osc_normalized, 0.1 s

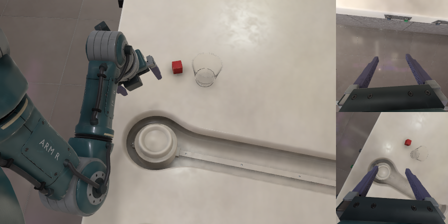R 265 -320 212, 34 -13 -93, 39 -88 26, 80. L 242 13 222, 0 -12 -99, -98 -18 2, 80. Camera -151 -418 829, 48 4 -87, 6 -100 -1

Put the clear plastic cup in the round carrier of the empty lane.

[0.068, -0.085, 0.033, 0.004, -0.100, -0.165, -1.00, 0.000, 0.000, 0.000, 0.000, 0.000, 0.000, -1.00]
